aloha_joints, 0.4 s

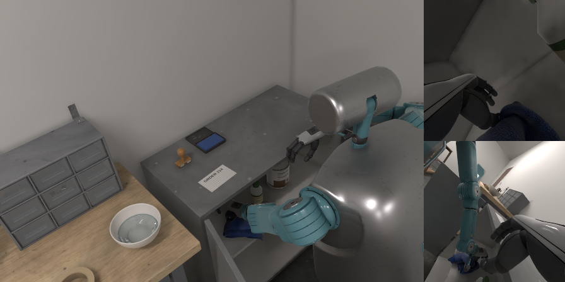R joints 48 63 -39 134 85 -44 -18, 441 -119 806, 13 35 -93, 32 87 38, 48, tips 15 15 124, 21 78 126, 4 79 125. L joints 64 -7 -115 28 -9 -60 131, 666 99 493, 49 17 -86, -81 -29 -52, 33, tips 9 -28 123, 21 -84 126, 4 -68 125. Torso joints 128. Camera -230 709 1735, 66 -44 -61, -63 -77 -12
[1.119, -0.123, -2.002, 0.491, -0.156, -1.047, 2.288, 0.34, 0.009, -0.028, 0.123, 0.021, -0.084, 0.126, 0.004, -0.068, 0.125, 0.845, 1.101, -0.688, 2.338, 1.480, -0.770, -0.314, 0.50, 0.015, 0.015, 0.124, 0.021, 0.078, 0.126, 0.004, 0.079, 0.125, 0.128]

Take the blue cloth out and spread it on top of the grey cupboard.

[1.124, -0.089, -1.934, 0.568, -0.198, -1.097, 2.245, 0.40, 0.009, -0.027, 0.123, 0.021, -0.081, 0.125, 0.004, -0.081, 0.125, 0.850, 1.102, -0.686, 2.342, 1.480, -0.773, -0.308, 0.51, 0.015, 0.014, 0.125, 0.021, 0.078, 0.126, 0.004, 0.079, 0.125, 0.126]
